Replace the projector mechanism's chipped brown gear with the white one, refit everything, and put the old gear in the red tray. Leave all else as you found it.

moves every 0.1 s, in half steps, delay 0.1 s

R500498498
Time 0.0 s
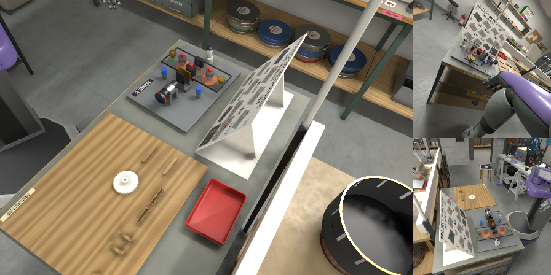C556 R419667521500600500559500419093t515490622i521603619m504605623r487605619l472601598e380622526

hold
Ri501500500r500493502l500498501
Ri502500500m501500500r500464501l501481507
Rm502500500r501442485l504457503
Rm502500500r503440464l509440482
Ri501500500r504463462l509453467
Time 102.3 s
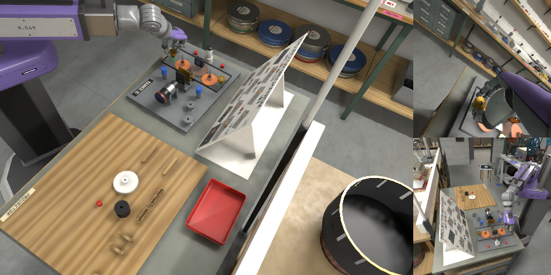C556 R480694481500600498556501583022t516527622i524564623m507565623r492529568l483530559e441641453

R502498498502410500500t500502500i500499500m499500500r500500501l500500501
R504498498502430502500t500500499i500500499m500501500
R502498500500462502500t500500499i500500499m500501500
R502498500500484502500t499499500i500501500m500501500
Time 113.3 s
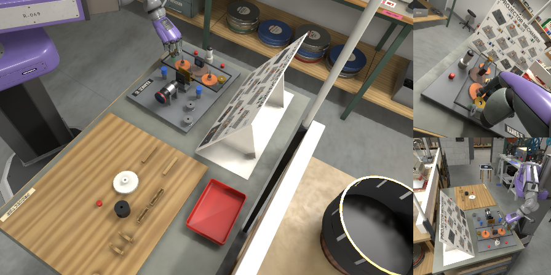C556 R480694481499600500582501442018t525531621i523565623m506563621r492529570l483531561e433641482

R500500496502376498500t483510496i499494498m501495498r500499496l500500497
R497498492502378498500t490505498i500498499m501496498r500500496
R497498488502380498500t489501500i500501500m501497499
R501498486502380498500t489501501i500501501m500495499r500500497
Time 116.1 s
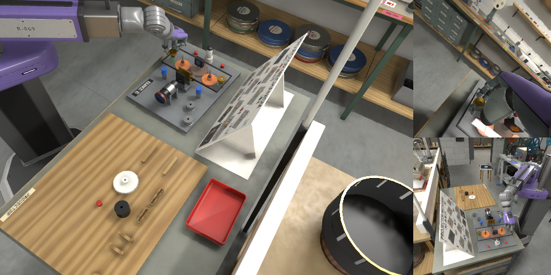C556 R480693481500600500548500588020t525531622i524566623m506567623r491530573l482531565e445641450

R506490494r500500501
R502488498i500499500
R500484498
R500482498
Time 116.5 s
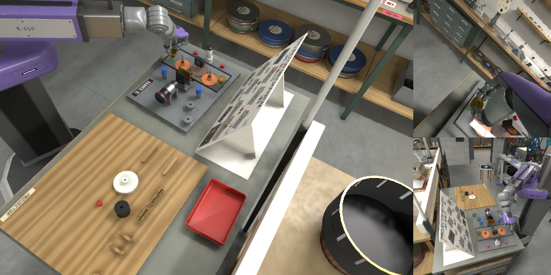C556 R480691480500600500544500590023t518529623i524567623m506567624r492531576l482531568e446640450

R500482498t498501499
R498482498t499498500r500501502l500501502
R498484498
Rl500501502
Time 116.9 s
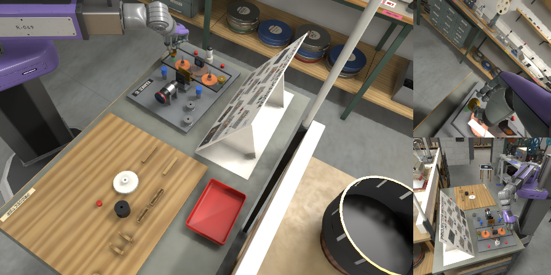C556 R480688480500600500544500590019t515532622i524565623m506565623r492531576l482531568e446637450

Rl500501502
hold
hold
R498498500500526500500t500497500i500502500m500503500
R498496500500558500500t500493500i500506500m500506500
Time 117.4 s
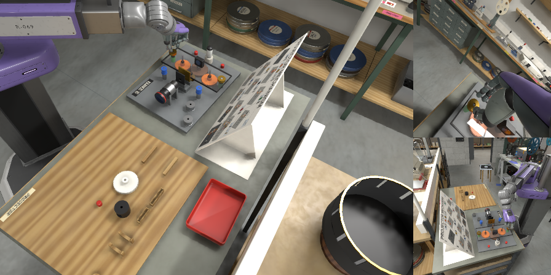C556 R480687480500600500544500590020t515531622i524565623m506565623r492532578l482533570e446636450

R498496500500590500500t500490500i500509500m500509500
R498496500500608498500
R498498500500620498500
R498498500498622498500
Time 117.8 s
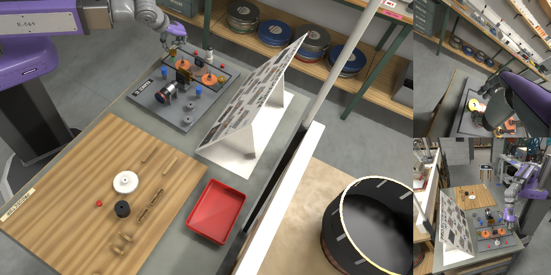C556 R480687480498600500583501556037t515522622i524574623m506574623r492532578l482533570e435636456

R498498500498624498500
R500496502498624496500
R500496500498622496500
R500496500498622498500
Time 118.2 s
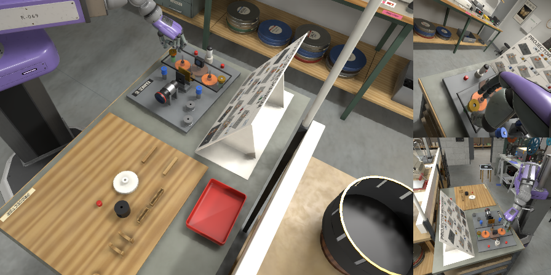C556 R480687480499600501597502478040t515520622i524575623m506575623r492532578l482533570e429636473

R500496500498624500500
R500498500496620500500
R500498500496606500500
R498498500498584502500
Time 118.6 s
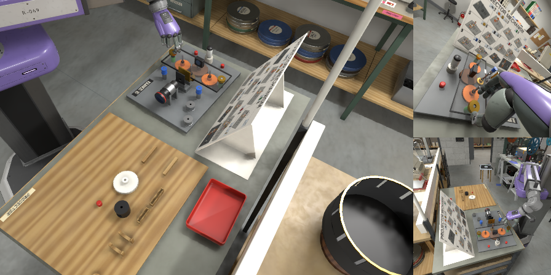C556 R480687480500600501551501414040t515520622i524575623m506575623r492532578l482533570e440636490

R498496498498550502500
hold
hold
hold
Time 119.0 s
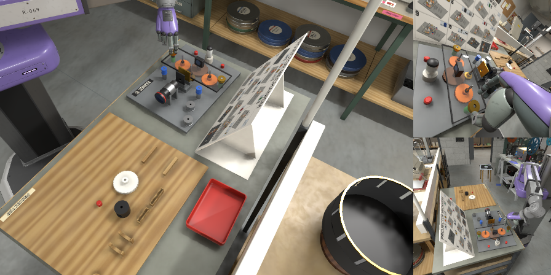C556 R480687481500600500514500401040t515520622i524575623m506575623r492532578l482533570e450636495

hold
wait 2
R500512500
R500526500t500503500i500499500m500497500
R500534498t500506500i500495500m500494500
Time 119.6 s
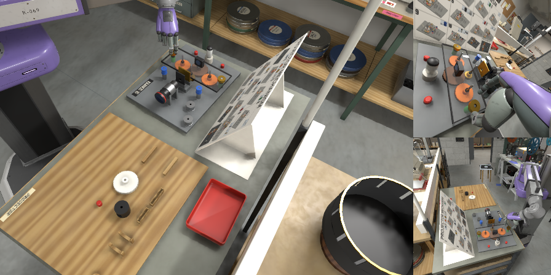C556 R480688481500600500514500401040t515520622i524575623m506575623r492532578l482533570e450637496

R498530498t500506500
R498518498t500505500i500495500m500494500
Rt500504500i500495500
Rt500506499i499497500m500496499r500499499l501500500
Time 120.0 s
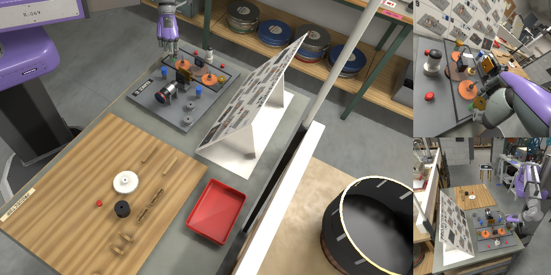C556 R480694481500600500514500401027t515527622i524569623m506568623r492532578l482533570e450642496

Rt501514496i499494499m500493497r500499496l501499497
Rt501515495i499494499m500492497l502499496
R500498498500486500500i499494499m500492498r500499496l502499496
R500498498500460500500t501512497r500499496l502499496
R498498498502428500500t501510497i500496499r500499496l501499496
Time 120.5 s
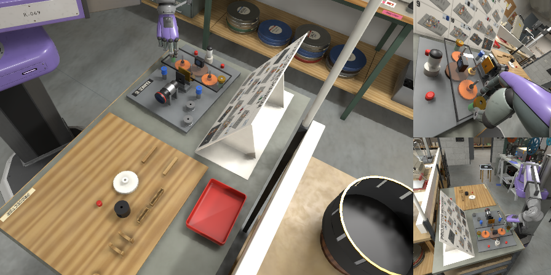C556 R480694481500600500517500401022t515529622i523566623m506567623r492531575l483531566e450642496

R498498498502400500500t500508498i500498499m500495498r500499496l501499496
R498498496502384500500t497506498r500499496l501500497
R498498496500376498500t495505499i500499500m500497499r500499496
R496498496502374498500t492506498m500497499r500499496l500501499
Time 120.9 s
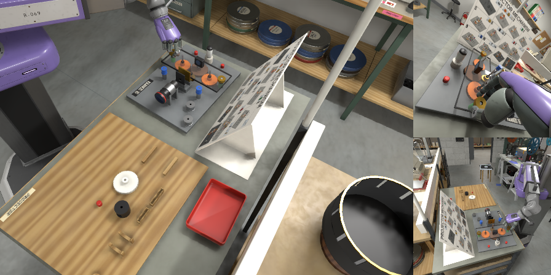C556 R481694481499600500569501428021t521529622i523565622m506565623r492529570l484530561e437641487

R494498494502376498500t490509497i500497500m501494498r500500496l500501499
R493498492502378498500t489506498i500499500m501495499r500500496l500500498
R498498494502378498500t493505499i500499500m501496499l500500499
R500498496502378500500t493502499i500499499m500497499r500501499l500500502
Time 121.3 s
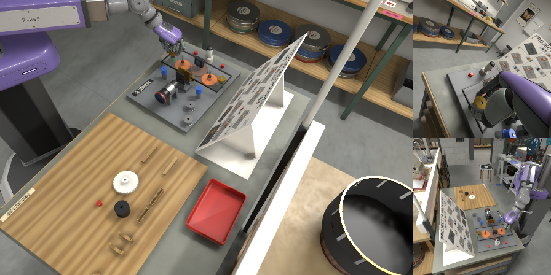C556 R480694481499600499600501502021t520530622i524567623m506566623r492529567l483531559e429641468

R500498500504378500500t497502499m500499499r499501502l500500504
R500498502504378500500t498502499r499501503l500500505
R502498500504376500500t499504499i499498500r499500504l500501505
R500498500502384500500t500502499i500499500m500499500r500500501l500500502
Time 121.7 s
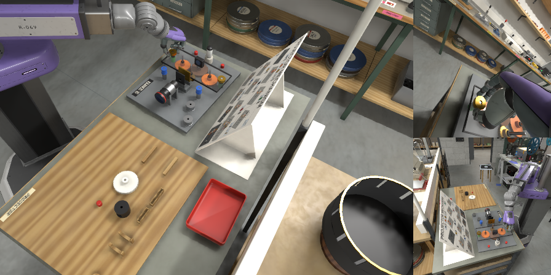C556 R480694481500600499567501574024t514528622i524567622m506566623r492530569l483531561e439641453

R500498500502402502500t500501500i501500500m500500501r500500497l500500498
R500500498502442502500t499500500i500501500m500501500r501500497
R500500498500500502500t498500500i500502500r500500497
R498500498500554502500t499500500i500502500m500502500r500500499
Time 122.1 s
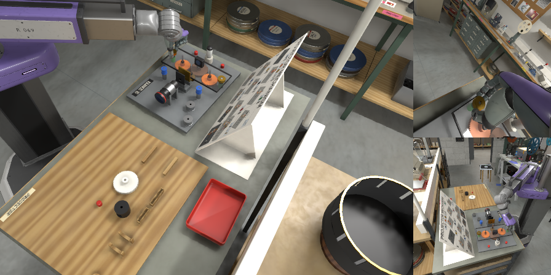C556 R480694481501600500509500600025t516526622i524567623m506566623r492530569l482531561e456642449

R498498500500592502500t499499500i500502500m500502500
R498498500500612500500t500495499i500505500m500505500
R498498498500622500500t501493499i500507500m500508500r500500503l500500502
R498496498500622498500t501495500m500506500r500501507l501500506
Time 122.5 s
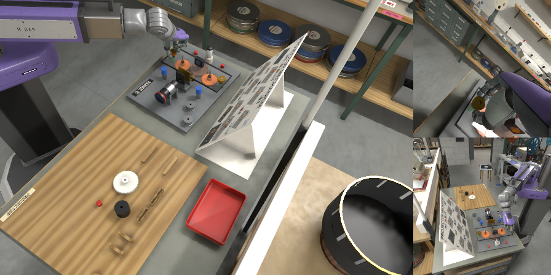C556 R481694481499600500556501583030t514524622i524570623m506569623r492530568l482531560e443642451

R498496500498622498500r500501507
R498498500498620498500t500505500i500497500m500495500r499501507l500502508
R498498500498622498500t500507500i500493501r499501504
R500498498498614496500i500491501m500495500
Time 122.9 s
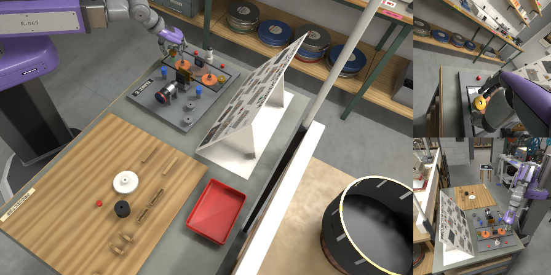C556 R480694481498600500599502516039t515520622i524575623m506574623r492531576l483531567e430641464

R502494498496596496500t500504500i499496500m500495500
R502496498498558496500t500501500i499497500m500499500
R500496500498500498500t501505499i499494499m500498499r500500498
R498498498498446500500t501513496i499491498m500495498r500499496l501499497
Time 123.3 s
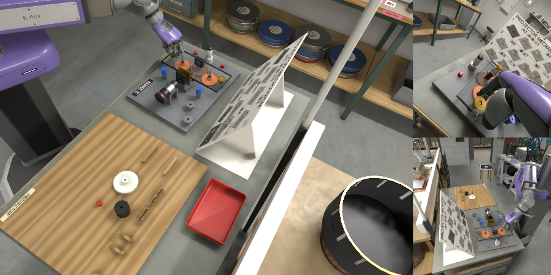C556 R480694481500600501589501455027t515525622i523567624m506567623r491532579l482532570e431642478

R498498498498406500500t502519493i499489497m500492496l501499496
R498498498500388500500t501516495i499491498m500494498r500499496l502499496
R500498496502380500500t498517494i499488497m500493498r500499496l502500496
R500496498502378500500t494519493i498485496m500492497r500499496l501500496
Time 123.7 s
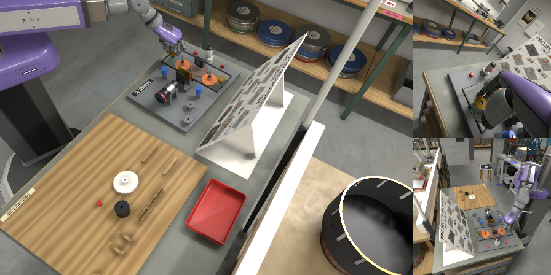C556 R480694481499600499600501504021t521529621i523565623m506565621r491531575l483531566e429642468

R500496498502378498500t491517494i498486497m501493498r500499496l501499496
R500496498502378498500t490514495i498488497r500499496l500499496
R502496496504378500500t488511496i499492498m501495498r500499496l500500496
R504498496504384502500t493505498i499496499m500497499r500500499l500500499
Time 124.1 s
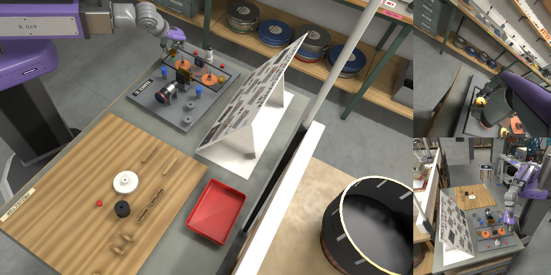C556 R480694481500600498566501575017t524532621i523563623m506564622r491529571l484531561e439641454

R508498493502402502500t498499500i500503500m499499499r500501502l500500502
R509496491502430502500t498497501i500504501m499501500
R507496491500462502500t495495501
Rt493494501i500502500m500502500
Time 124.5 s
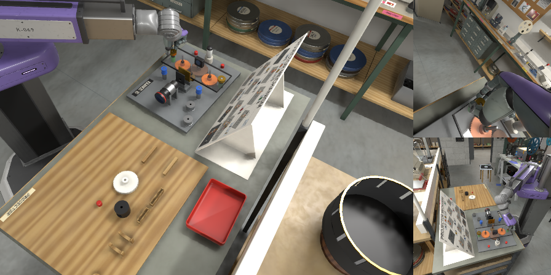C556 R480694481500600500507500600014t530535619i523564623m505564621r491530571l483531561e456642450

hold
R500498498500500500500t497495500i500504499m500504500
Rt493490501i500512499m501508501r500500502l500501505
Rt491490501i500513498r500501503l499501506
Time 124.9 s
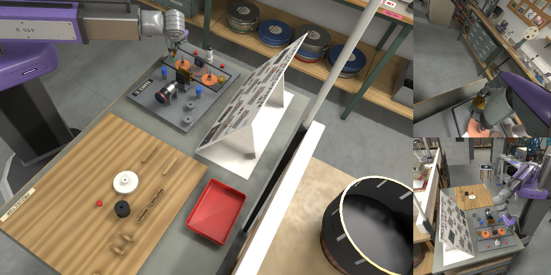C556 R480693480500600500501500600025t524528620i523568624m505567622r491530572l483531561e459642449

Rt494495501i500504499m501505501r500501503l499500504
Rr500501503l499500502
Rt499501500i500497500l500501502
R498500500500512500500r500500502l500501504
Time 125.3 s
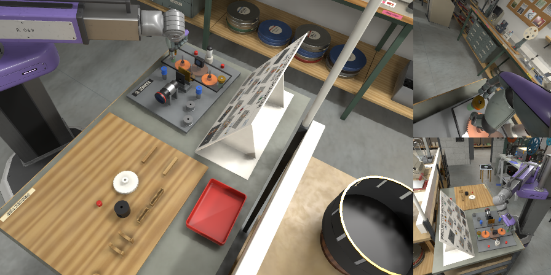C556 R480693480500600500501500600042t516519622i523577623m506574623r491531576l482531566e459642449

R498500500500526500500l500501504
R496500500500544500500
R496498498500558500500m500499500
R496498498500560500500t500503500i500497500m500496500
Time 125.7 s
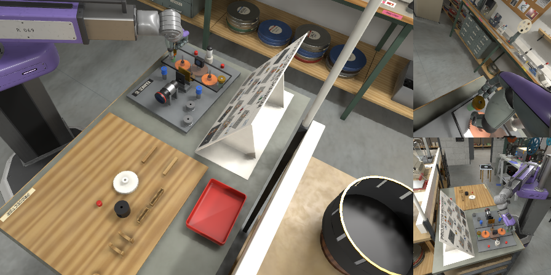C556 R480694481500600500516500599040t515520622i523575623m506575623r491531578l482532570e455642449

R498498498500552498500t500507500i500493500m500495500
R500498500500532498500t500510500i500491500m500495500
R500498498500516498500t500504500i500496500m500495500
Rt500503500i500496500m500495500
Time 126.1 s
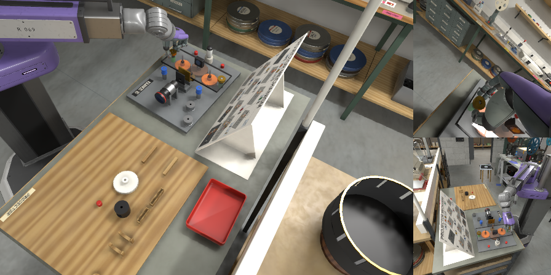C556 R480694481500600500549500587029t515526622i523569623m506570623r491531578l482532570e445642450

R498498498t500505498m500498499r500500499
Rt501511497i499494499m500496498r500499496l501500497
R498498500500498500500t501512496l502499496
R498498500500490500500t501514496i499493498m500494498r500499496
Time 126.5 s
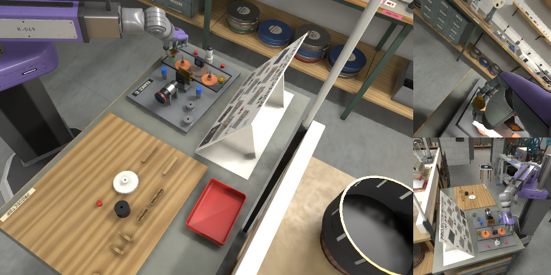C556 R480694480500600500550500586023t516528621i524567623m506566622r491531576l482532568e444642451

R498498500500480500500i499493498r500499496l502499496
R500496500500472500500t501515495i499492498m500494498r500499496l501499496
R500496500500470500500t501516495r500499496l501499496
R500494500502468500500t500519493i499490498m499492497r500499496l501500496
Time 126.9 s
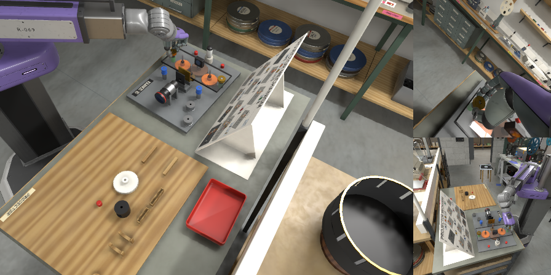C556 R480694481500600499538500592022t517528621i523566622m506565622r492529572l484530563e447642450

R498494500502468500500t499521492i499489498m499491497r500499496
R498492500500470500500t498522492r500499496l500500498
R498490500500476500500i499489497r500499496l500500498
R498488500500484502500t496521492r500500496
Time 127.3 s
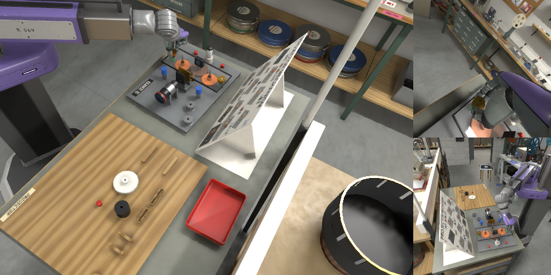C556 R480693480500600500519500598020t519529621i524565623m505564622r492528568l484530559e453642449

R498490498t497517494i499492498m501493497l500501499
R500490500500498500500t499519493i498492498m501491496r500500497l500501499
R500486500t500518493r500500497
R500482500t500516495i498493499m500491497
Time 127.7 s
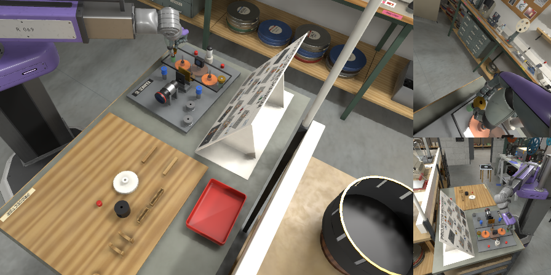C556 R480692481500600500514500599021t515529621i524565623m507566623r492528565l483531556e455640449

R500482500t501518493i499492498m499490496r500501498
R498482500
R496482500t502516494
R496484500t502517494
